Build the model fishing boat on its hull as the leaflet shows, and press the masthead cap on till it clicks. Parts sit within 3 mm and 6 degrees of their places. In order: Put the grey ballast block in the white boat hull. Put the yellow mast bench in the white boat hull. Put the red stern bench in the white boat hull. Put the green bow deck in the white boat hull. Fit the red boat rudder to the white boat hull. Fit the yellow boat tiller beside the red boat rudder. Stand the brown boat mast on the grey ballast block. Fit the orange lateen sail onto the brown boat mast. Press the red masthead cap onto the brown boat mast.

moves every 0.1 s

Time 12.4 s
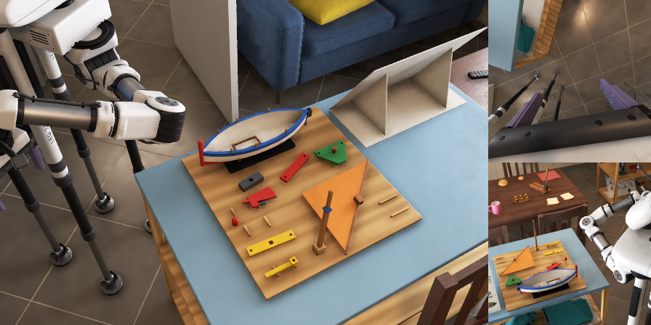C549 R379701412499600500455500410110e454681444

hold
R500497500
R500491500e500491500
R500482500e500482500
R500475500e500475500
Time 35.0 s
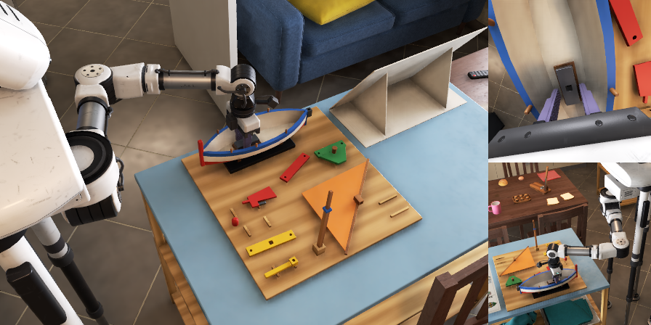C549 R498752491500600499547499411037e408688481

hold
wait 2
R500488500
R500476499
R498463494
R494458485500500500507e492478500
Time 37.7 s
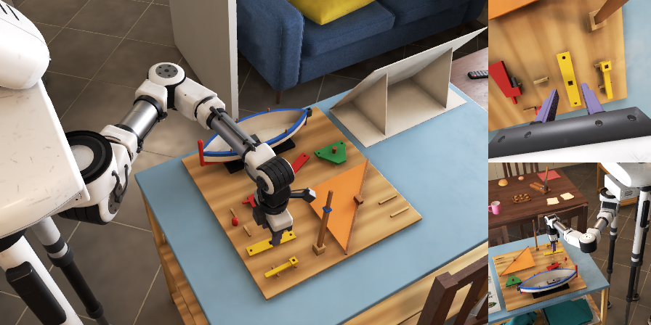C549 R515753414500600500540500408044e452686479

hold
R500500501
hold
R500503500
R500508500
R501513500500500501500
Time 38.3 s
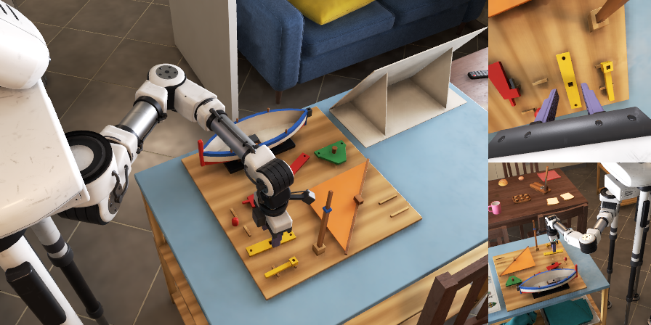C549 R515755414500600500540500408044e452686479

R501515500
R501515499
R500513499499500500500
R500510500
R500508501
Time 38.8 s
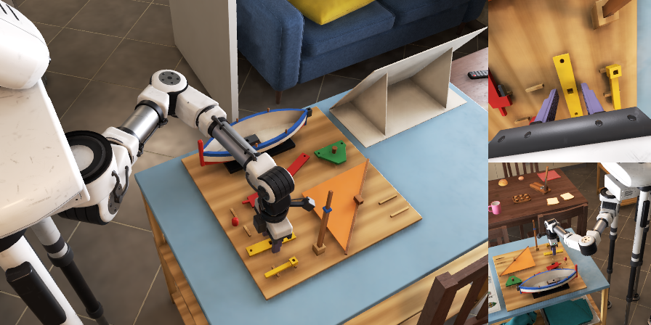C549 R515762414499600499540499408044e452691478

hold
R500502500
hold
R500500500500500500470
R500500500
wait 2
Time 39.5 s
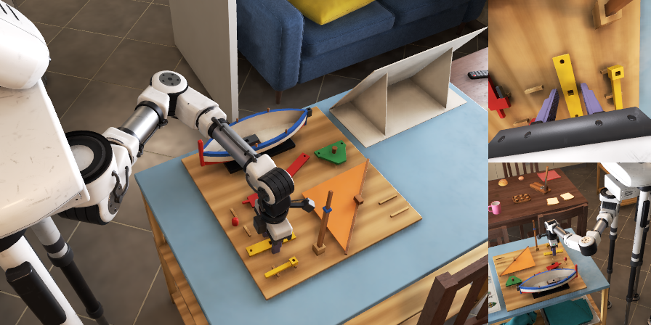C549 R515763414500600499540499408035e452691478

hold
hold
hold
hold
R500490500
R500479501e499487502
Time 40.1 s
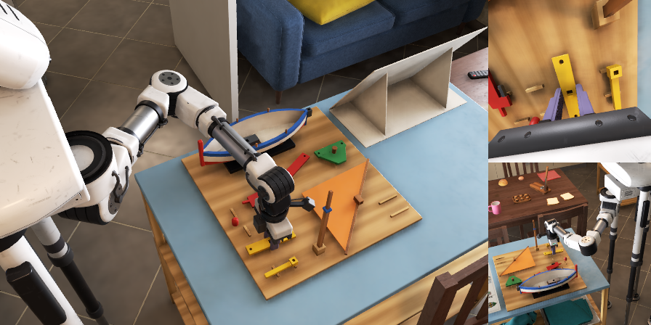C549 R515760414500600499540499408025e452691478

R499466504500497500500e498480502
R498459510500493500500e491479504
R496455519500487500500e482478506
R494456528500482500500e476477507
R492462536500477501500
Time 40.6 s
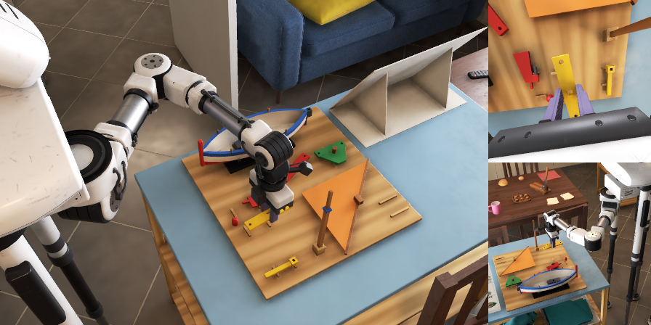C549 R514739423500600499558499418025e445680481

R492467542500474501500
R491474547500472500500
R490478550501471500500e463486503
R490483552501469500500e466488501
R490487552501469500500e467489500
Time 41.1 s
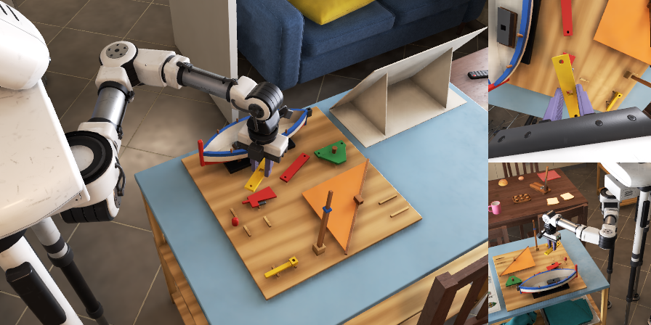C549 R509727448500600499591500457025e427673483

R490491553500468500500
R489495554500468500500
R490498554500468500500
R490502553501468500500e482498498
R491506551501469500500e485498498
